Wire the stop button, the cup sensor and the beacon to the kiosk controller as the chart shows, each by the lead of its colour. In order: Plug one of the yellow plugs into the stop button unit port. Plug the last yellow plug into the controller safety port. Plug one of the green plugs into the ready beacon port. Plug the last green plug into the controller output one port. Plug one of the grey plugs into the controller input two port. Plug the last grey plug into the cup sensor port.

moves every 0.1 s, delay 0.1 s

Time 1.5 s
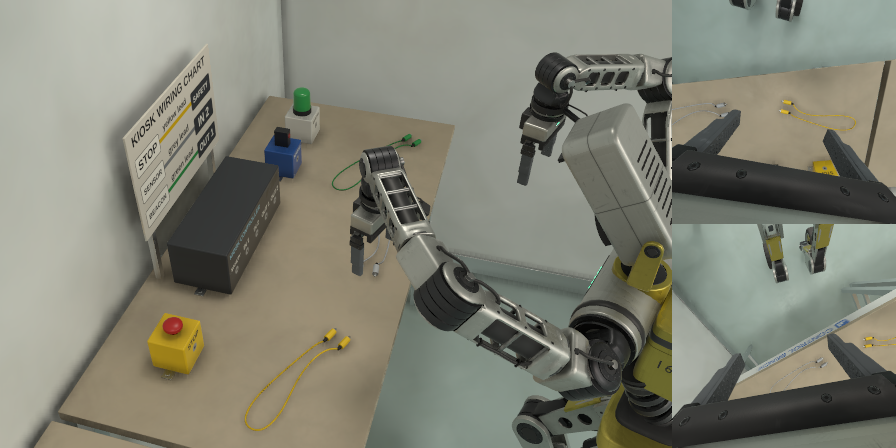C542 R603730544500600500443500418110e667693571 L520752503500600500443500418110e544710436

hold
R500498500 L500498500
R500491500e500491500 L500491500e500491500
R500483500e500482500 L500483500e500482500
R500476500e500477500 L500476500e500477500
R500473500e499477499 L500473500e501477501
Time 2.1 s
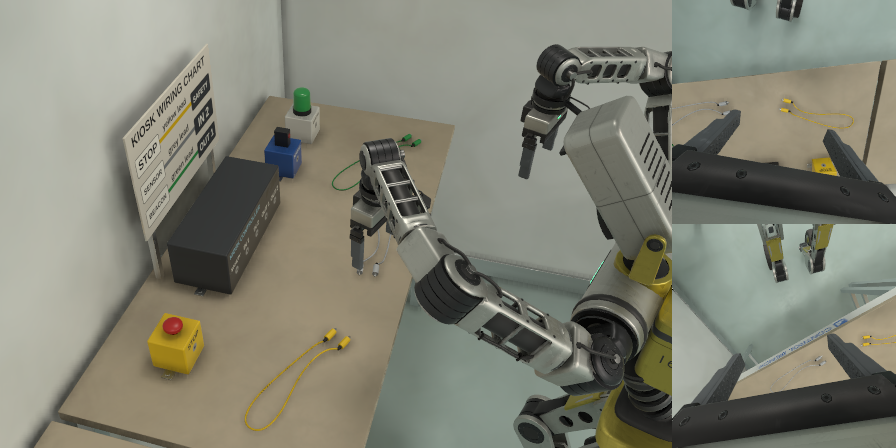C542 R603724544500600500443500418110e667689571 L520747503500600500443500418110e544706436

R500474500e499478499 L500474500e501477501
R500478500e500479500 L500477500e500479500
R500480500e500479500 L500480500e500479500
R500481500e500479500 L500481500e500479500
R500482500e501480501 L500482500e499480499
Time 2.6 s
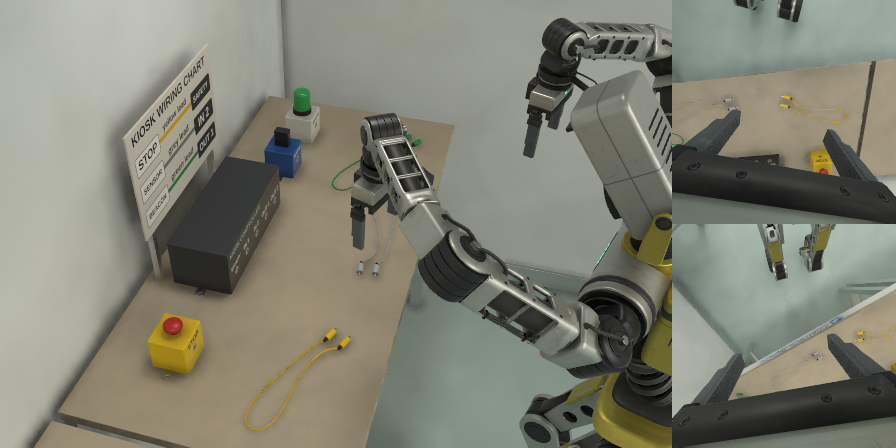C542 R603712544500600500443500418110e667678571 L520734503500600500443500418110e544694436

R500487500e501482502 L500487500e498483499
hold
hold
hold
hold
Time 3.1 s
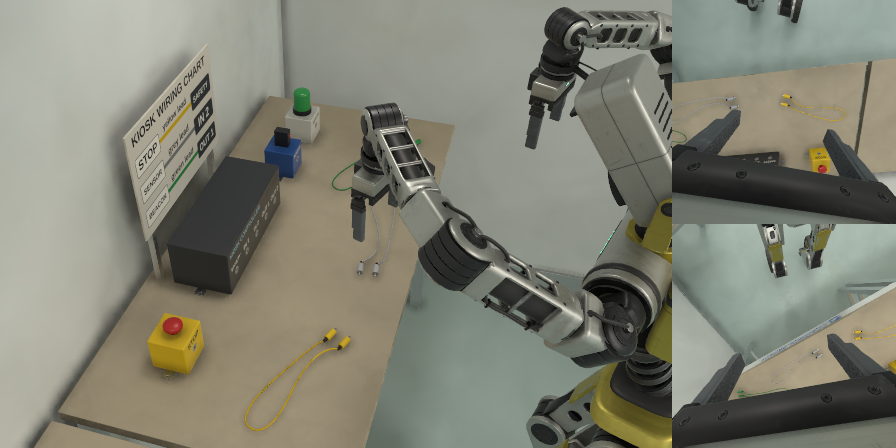C542 R603708544500600500443500418110e667671571 L520730503500600500443500418110e544687436

hold
B501500499
B509500492
B521500481
B535499469
R498501503 L498502503 B546498459
